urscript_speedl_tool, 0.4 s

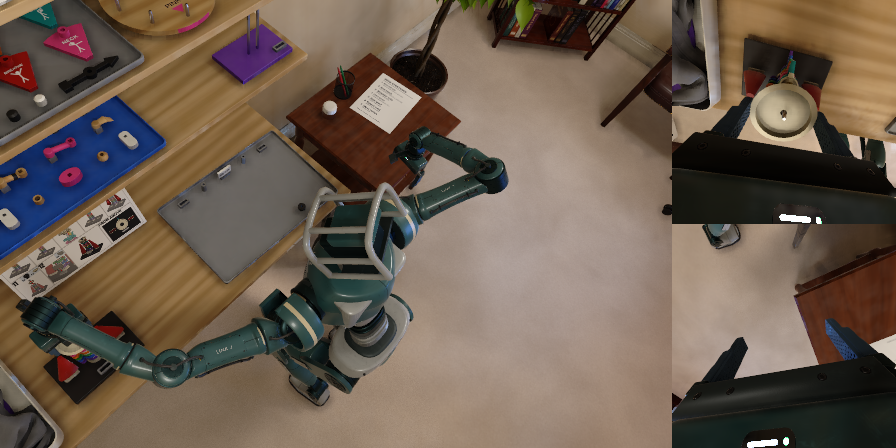R 468 1479 999, 0 100 0, -62 0 79, 110. L -482 1338 318, 0 100 0, 66 0 75, 84. Base. Camera 1553, 13 88 46, 99 -15 0

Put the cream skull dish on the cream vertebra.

speedl(in_tool([0.000, 0.000, 0.000, 0.00, 0.00, 0.00]), a=5) # right
rq_move(0) # right
speedl(in_tool([0.001, 0.002, 0.008, 0.00, 0.00, 0.00]), a=5) # left
rq_move(83) # left
set_base([0.000, 0.000, 0.000])
